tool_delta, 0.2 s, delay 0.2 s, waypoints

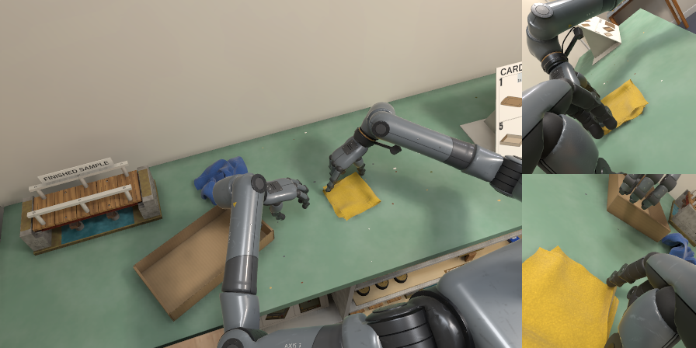R 182 993 781, 0 100 0, -93 0 -38, 71, tips 17 -13 122, 29 106 124, 6 44 75, -13 40 67. L 21 933 637, 23 97 12, -86 26 -45, 50, tips 17 -13 124, 27 -80 125, 6 -80 124, -16 -80 121. Camera 1027, -5 77 63, 100 7 0

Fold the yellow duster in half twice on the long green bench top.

R507503490500500513475t500519502i499484501m500500500r500500500 L500499500500500500501t500500500i500500500m500500500r500500500
